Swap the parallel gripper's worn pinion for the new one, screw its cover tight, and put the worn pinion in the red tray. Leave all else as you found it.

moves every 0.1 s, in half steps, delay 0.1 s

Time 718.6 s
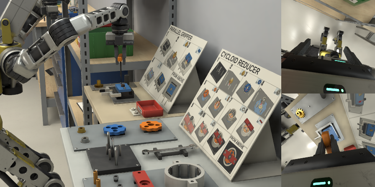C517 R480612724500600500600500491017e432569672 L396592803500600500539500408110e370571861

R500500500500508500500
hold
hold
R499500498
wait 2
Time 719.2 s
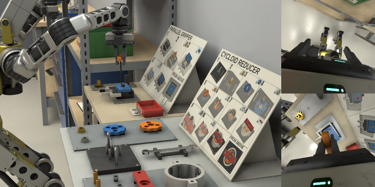C517 R480612724500600500599500487017e432569671 L396592803500600500539500408110e370571861

R500502500
R500504500
R499504498
R499504498
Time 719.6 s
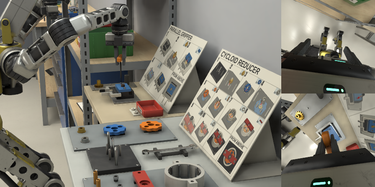C517 R480613724500600500599500487017e432569671 L396592803500600500539500408110e370571861

R500504500
R500506500
hold
hold
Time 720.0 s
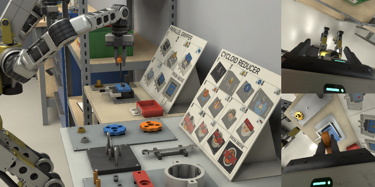C517 R480613724501600500599499487017e432570671 L396592803500600500539500408110e370571861

R502502499501494502500
R502502499501486502500
R500502500500474500500
R500502500500460500500
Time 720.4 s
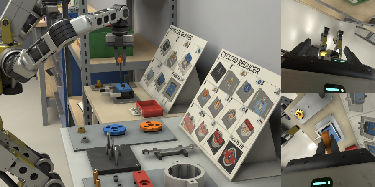C517 R480613724500600501600500495017e432570671 L396592803500600500539500408110e370571861

R500502500500444500500
R500502500500430500500
R500502500500416500500
R500502500500406500500
